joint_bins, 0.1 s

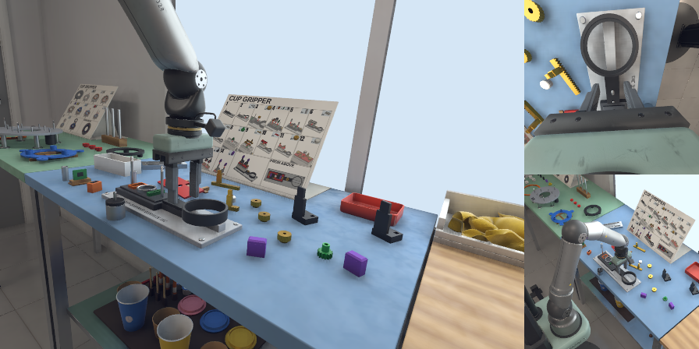R joints -8 20 1 119 0 42 97, 466 71 54, 0 1 -100, -100 -4 0, 44. Torso joints 475. Base. Camera 116 -368 246, 79 56 -25, 59 -80 8

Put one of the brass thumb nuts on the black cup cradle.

136 129 131 122 127 133 103 102 128 128 128 128
